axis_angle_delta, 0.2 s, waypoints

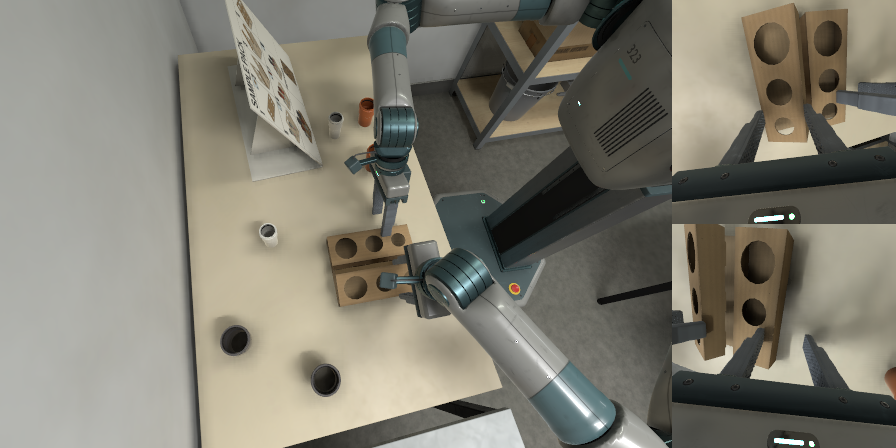R 560 64 37, -1 32 -95, 4 -95 -32, 63. L 552 220 72, 1 -25 -97, 4 -97 25, 63. Camera 765 365 779, -12 -38 -92, -99 15 6

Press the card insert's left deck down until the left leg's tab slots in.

right position: -0.1 0.0 -0.6; rotation: -0.99 0.10 -0.03 1.0; gripper: 6.3
left position: -0.1 1.0 -1.3; rotation: -1.00 0.00 -0.08 3.5; gripper: 5.4
